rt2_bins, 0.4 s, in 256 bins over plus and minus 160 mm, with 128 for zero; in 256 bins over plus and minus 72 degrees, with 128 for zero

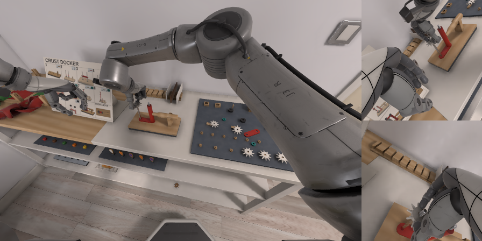R 638 218 133, 4 8 -100, 96 -27 1, 18, tips 15 21 123, 19 63 125, 7 47 71, -11 45 64. L 511 407 203, 0 0 -100, -78 62 0, 30, tips 15 -28 135, 26 -74 136, 7 -74 135, -11 -44 71. Base. Head 0 46. Camera 136 4 531, 70 0 -72, 0 -100 0

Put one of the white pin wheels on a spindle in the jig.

0 128 128 128 128 128 128 215 126 122 133 126 140 135 128 127 131 128 127 130 128 128 128 128 128 128 182 128 128 128 128 128 128 128 128 128 128 128 128 128 128 128 128 128
